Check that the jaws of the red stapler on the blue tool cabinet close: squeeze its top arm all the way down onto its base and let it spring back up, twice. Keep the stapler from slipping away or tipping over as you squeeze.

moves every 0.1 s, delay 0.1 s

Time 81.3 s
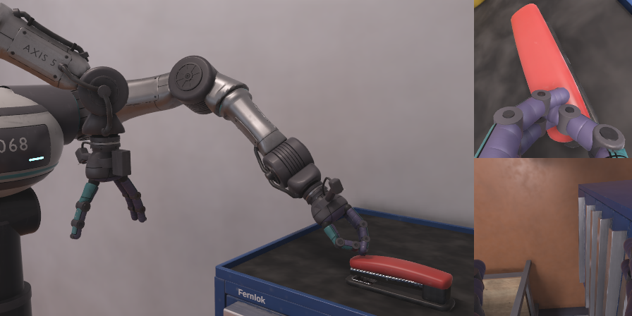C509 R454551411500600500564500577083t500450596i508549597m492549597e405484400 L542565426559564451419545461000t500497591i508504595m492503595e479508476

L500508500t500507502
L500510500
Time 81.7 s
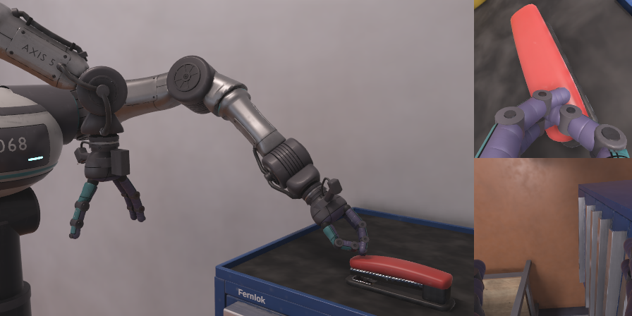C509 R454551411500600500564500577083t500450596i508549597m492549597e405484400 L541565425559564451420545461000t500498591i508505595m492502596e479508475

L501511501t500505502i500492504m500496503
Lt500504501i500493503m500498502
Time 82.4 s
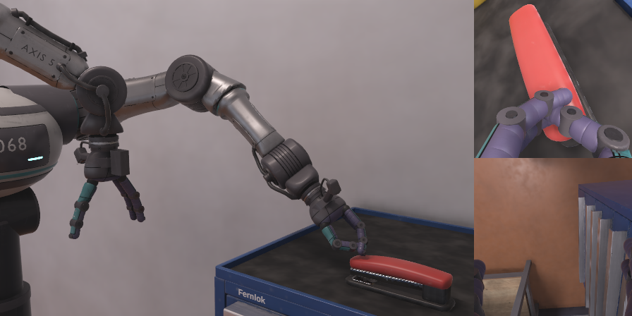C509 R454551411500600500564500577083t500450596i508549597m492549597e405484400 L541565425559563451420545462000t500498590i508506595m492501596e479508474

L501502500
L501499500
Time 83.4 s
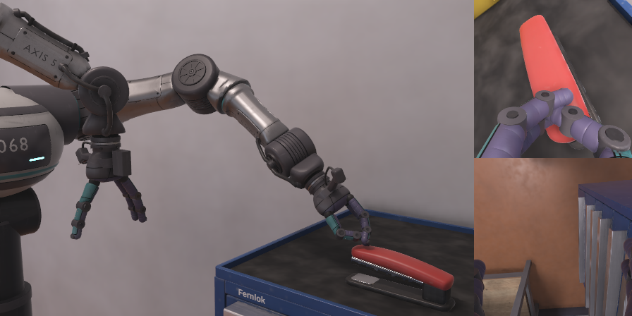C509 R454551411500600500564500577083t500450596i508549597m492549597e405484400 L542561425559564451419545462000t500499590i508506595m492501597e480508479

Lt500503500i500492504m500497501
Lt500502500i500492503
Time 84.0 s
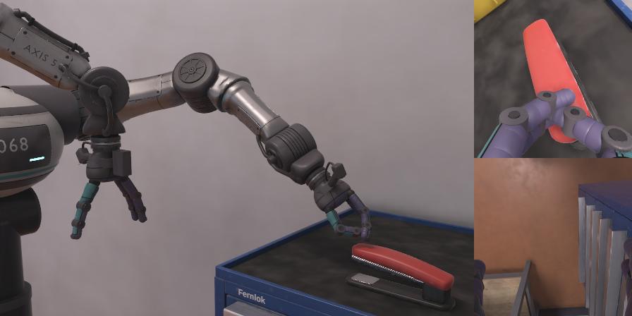C509 R454551411500600500564500577083t500450596i508549597m492549597e405484400 L542560425559564451419545462000t500500590i508507594m492502596e480507480

L500503499
L499505498
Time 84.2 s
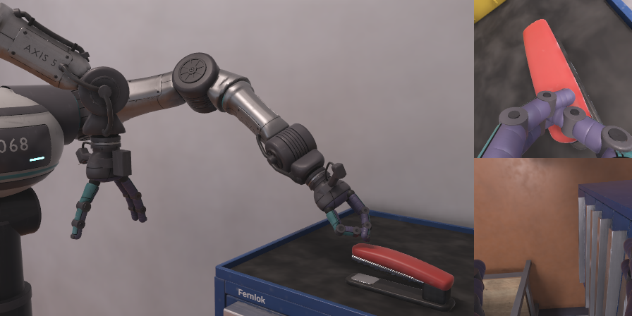C509 R454551411500600500564500577083t500450596i508549597m492549597e405484400 L542560425559564451419545462000t500500590i508507594m492502597e480507480

L499505499t500502500
L500505500t500501500i500493504m500498501
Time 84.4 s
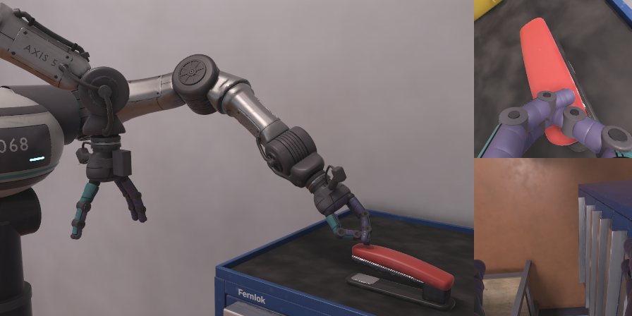C509 R454551411500600500564500577083t500450596i508549597m492549597e405484400 L542561424559564451419545462000t500500590i508507594m492502597e480508479

L500507500i500496504m500501501
L499507500
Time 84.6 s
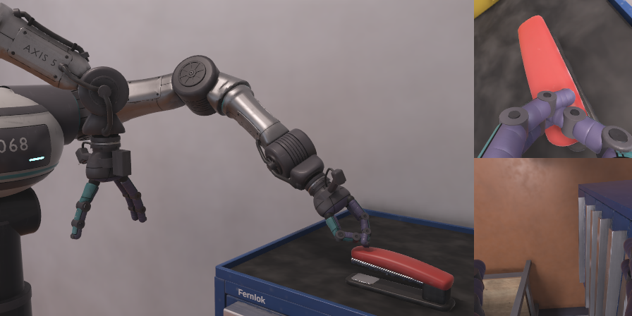C509 R454551411500600500564500577083t500450596i508549597m492549597e405484400 L542562425559564451419545462000t500500590i508508594m492502596e480509479

L499506500t500502500i500492504m500497502
L499506500m500496501
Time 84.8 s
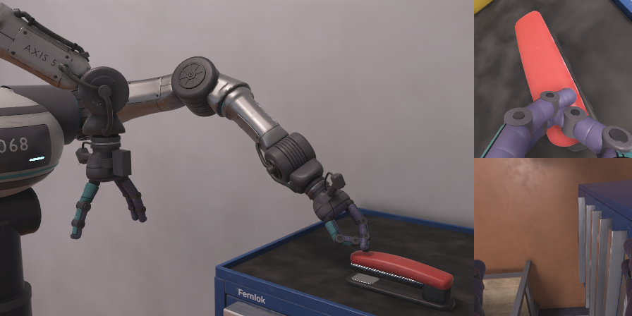C509 R454551411500600500564500577083t500450596i508549597m492549597e405484400 L542563425559564451419545462000t500500590i508509595m492503597e480509478

L499506500
L499506500
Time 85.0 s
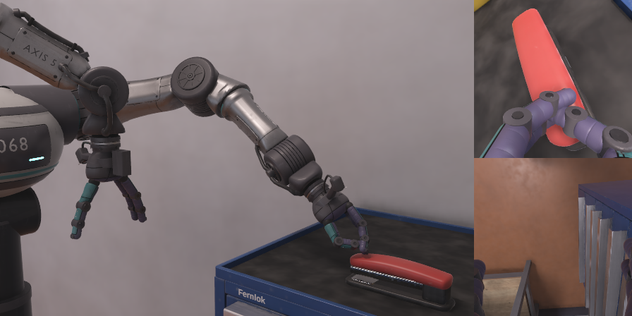C509 R454551411500600500564500577083t500450596i508549597m492549597e405484400 L542564425559564451419545462000t500500590i508508595m492502597e480509477

L499506500t500502500
L499506501
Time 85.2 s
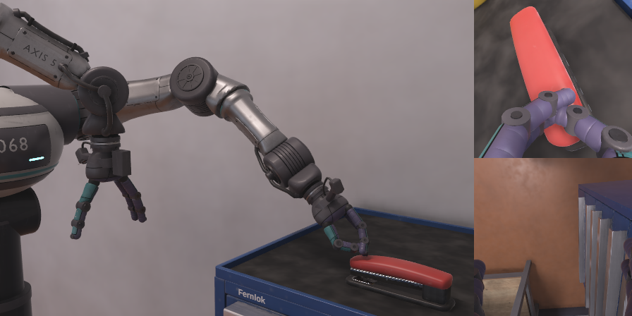C509 R454551411500600500564500577083t500450596i508549597m492549597e405484400 L541565425559564451419545462000t500500589i508508595m492501597e480509476

L500507501
L501508501
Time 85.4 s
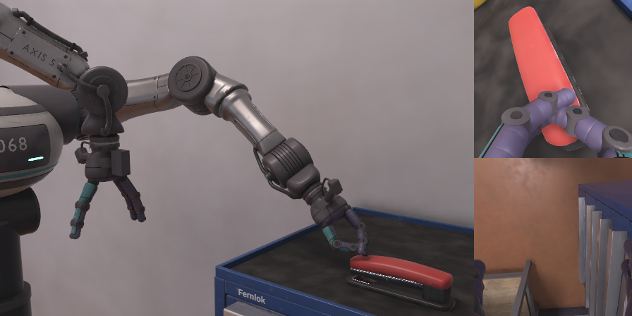C509 R454551411500600500564500577083t500450596i508549597m492549597e405484400 L541565425559564451419545462000t500500589i508508595m492500597e479509476

R501500500 Lm500500501
L501508501
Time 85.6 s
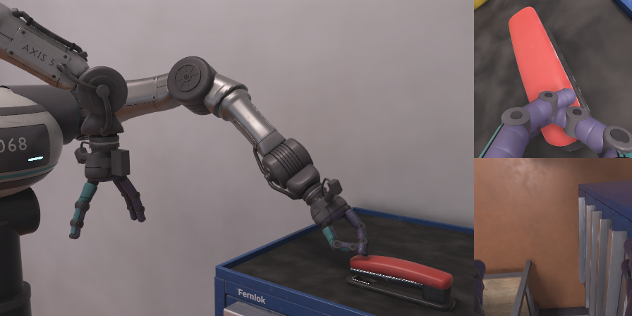C509 R454551411500600500564500577083t500450596i508549597m492549597e405484400 L541565425559564451420545462000t500500589i508508595m492499597e479509475

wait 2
L501505501
L501502501i500492504
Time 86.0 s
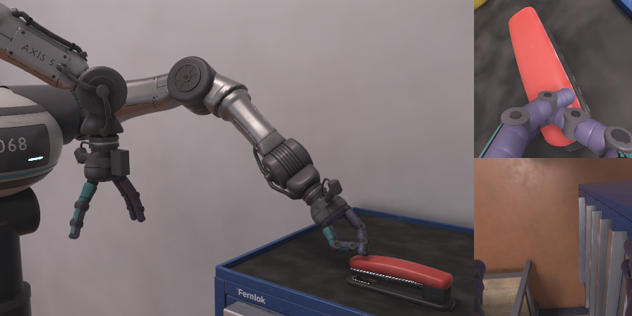C509 R454551411500600500564500577083t500450596i508549597m492549597e405484400 L541565425559564451420545462000t500500589i508508595m492500597e479509475

L502499501m500501500
L502496500
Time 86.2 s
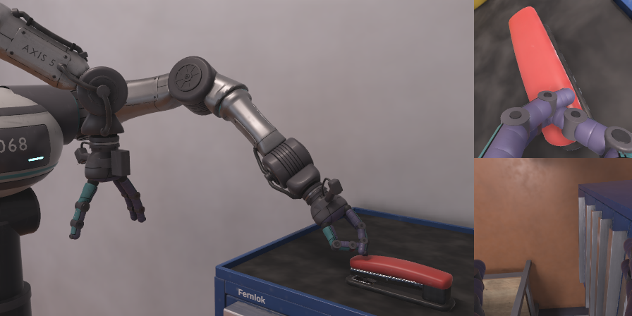C509 R454551411500600500564500577083t500450596i508549597m492549597e405484400 L541565425559564451419545462000t500501589i508507595m492500597e479509476

L501492500
L500491500
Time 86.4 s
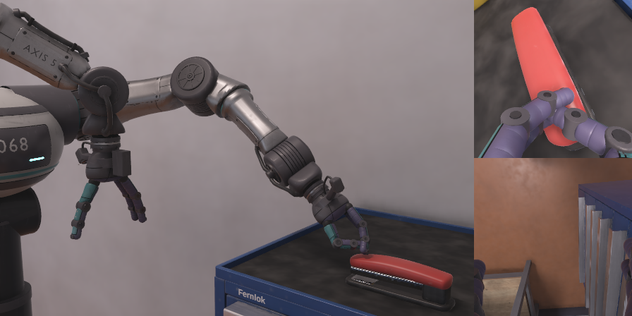C509 R454551411500600500564500577083t500450596i508549597m492549597e405484400 L542564425559564451419545462000t500501589i508507595m492501597e480509477

L501490500
L500489500
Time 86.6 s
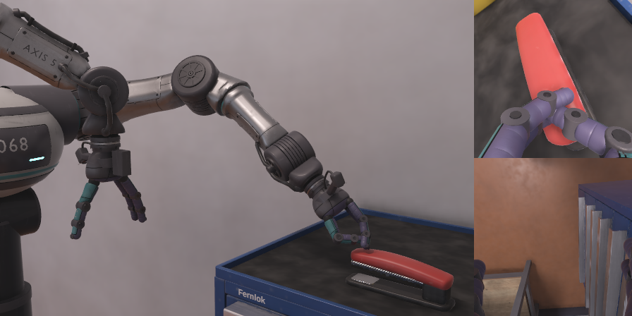C509 R454551411500600500564500577083t500450596i508549597m492549597e405484400 L542562425559564451419545462000t500501589i508507595m492500597e480508478

L499488501t500501500i500497503m500505499
L498486502i500492504m500501500
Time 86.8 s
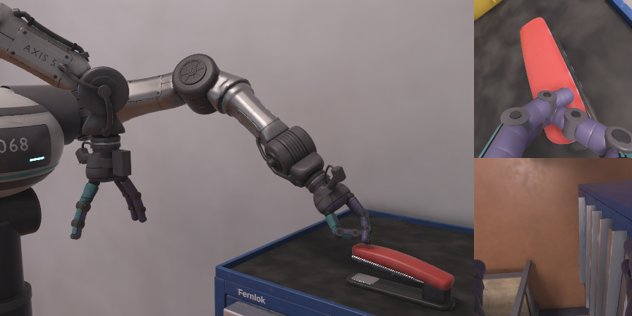C509 R454551411500600500564500577083t500450596i508549597m492549597e405484400 L542560425559564451419545462000t500501589i508507595m492500597e480508479

L496486504t500511505i500480508m500489504e496485502
L494486505t500535507i500460507m500467505
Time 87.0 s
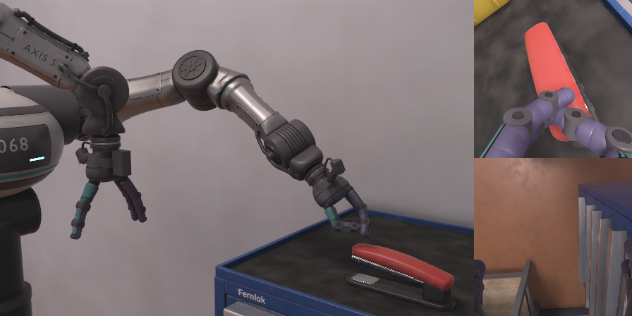C509 R454551411500600500564500577083t500450596i508549597m492549597e405484400 L542557425559564451419545462000t500501589i508508596m492501597e480506481

L493486505t500549503i500449502m500453501
L492488506m500459497
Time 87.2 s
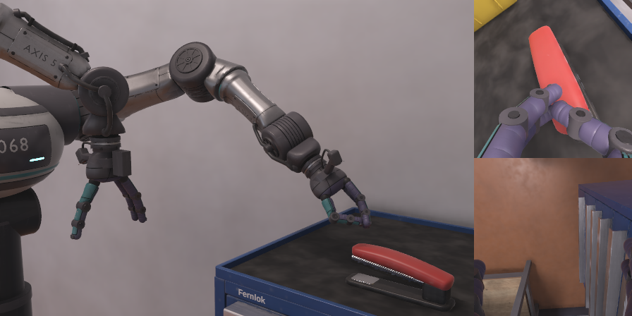C509 R454551411500600500564500577083t500450596i508549597m492549597e405484400 L540554426559564451419545462006t500510593i508493602m492492600e479502481

L490489508t500523497i500473494
L489490508t500508499m500488496
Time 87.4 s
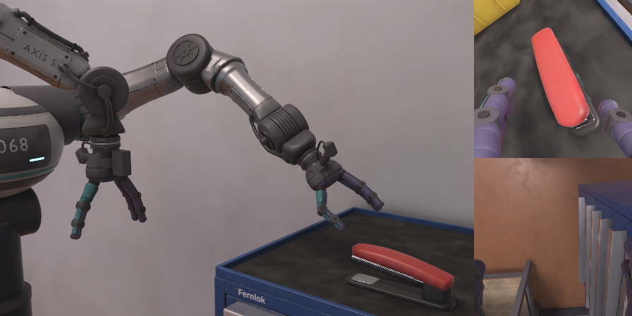C509 R454551411500600500564500577083t500450596i508549597m492549597e405484400 L539552427559564451419545462067t500542595i508464602m492463601e477498482

L488490509t500504501
L488491510
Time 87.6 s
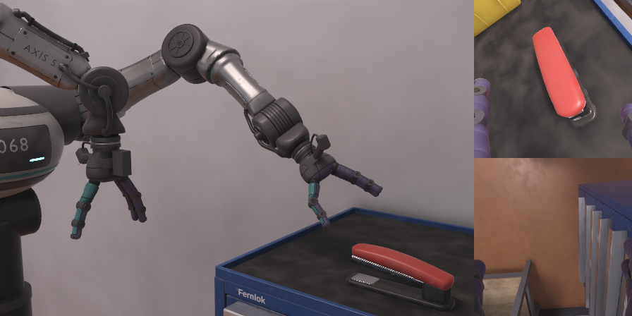C509 R454551411500600500564500577083t500450596i508549597m492549597e405484400 L537550429559564451419545462083t500549594i508453599m492453598e475494481

L488492510t500501501m500499499
L488492510
